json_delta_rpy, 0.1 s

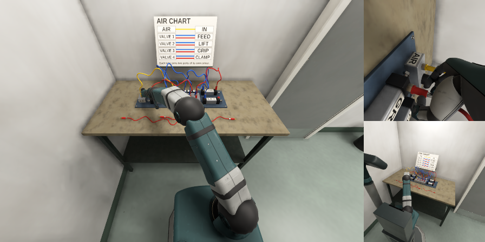R 763 394 925, 77 -17 -61, 22 98 0, 10, tips 18 29 106, 17 65 108, 7 44 74. Base. Head 0 49. Camera 18 172 1473, 66 0 -75, -1 -100 0

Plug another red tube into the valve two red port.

{"arm": {"position": {"x": -7.3, "y": 1.7, "z": 2.2}, "rotation": {"roll": 0.0, "pitch": 0.0, "yaw": 0.2}, "grip": 0.13, "thumb": {"thumb_x": 0.0, "thumb_y": -0.9, "thumb_z": 0.5}}}
